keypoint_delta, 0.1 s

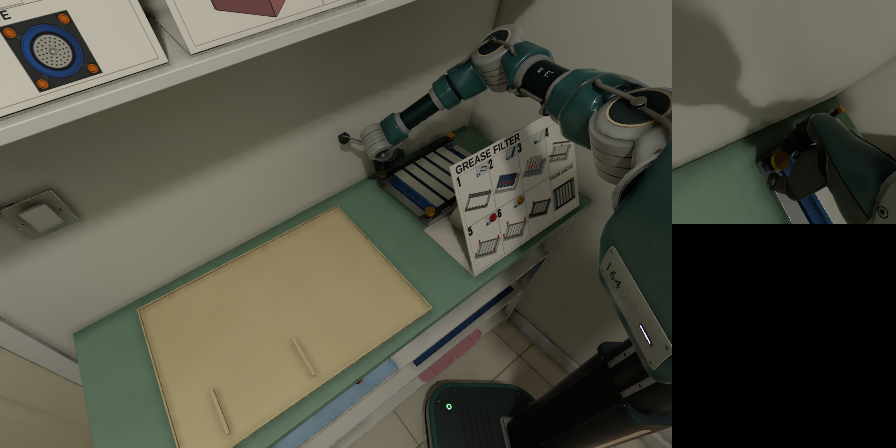R 95 746 840, 1 100 0, 42 0 91, 23, tips 16 20 124, 16 72 126, 7 44 72, -10 41 61, -21 40 56. Base. Camera 1649, -5 76 65, 100 7 0

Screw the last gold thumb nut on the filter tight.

R499500500500500506494500499t500500500i500500500m500500502r500500501l500500502 B500500500
